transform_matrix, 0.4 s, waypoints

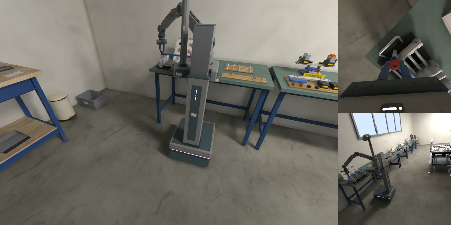R 408 515 168, 0 0 -100, 74 -68 0, 29. Base. Camera -1295 -133 569, 78 26 -57, 31 -95 0
matrix: 0.677 0.736 0.001 0.408 0.736 -0.677 0.003 0.515 0.003 -0.001 -1.000 0.168; gripper: 0.029
base: 0.000 0.000 0.000

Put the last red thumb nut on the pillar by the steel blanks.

matrix: 0.986 -0.169 0.003 0.408 -0.169 -0.986 0.002 0.515 0.003 -0.002 -1.000 0.165; gripper: 0.000
